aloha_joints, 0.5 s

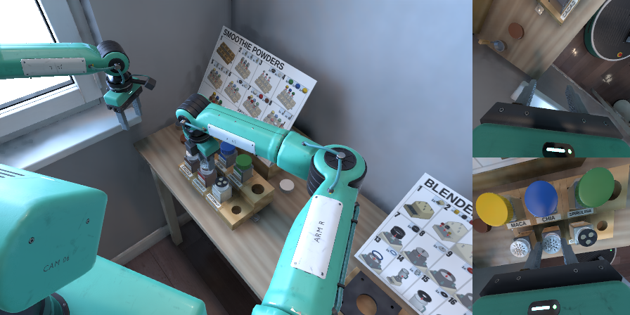R joints 90 7 -94 84 -96 87 -73, 593 69 925, 9 -5 -99, -49 -87 0, 39. L joints 117 49 -124 96 -73 76 130, 615 330 991, 0 0 -100, -100 -1 0, 62. Torso joints 606. Base. Camera 64 -219 1624, 62 22 -75, 36 -93 2
[2.050, 0.861, -2.159, 1.672, -1.282, 1.331, 2.271, 0.56, 1.569, 0.120, -1.649, 1.472, -1.670, 1.520, -1.269, 0.35, 0.606, 0.000, 0.000, 0.000]

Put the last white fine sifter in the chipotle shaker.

[2.049, 0.861, -2.159, 1.671, -1.282, 1.331, 2.270, 0.56, 1.562, 0.120, -1.654, 1.471, -1.676, 1.514, -1.269, 0.33, 0.606, 0.000, 0.000, 0.000]
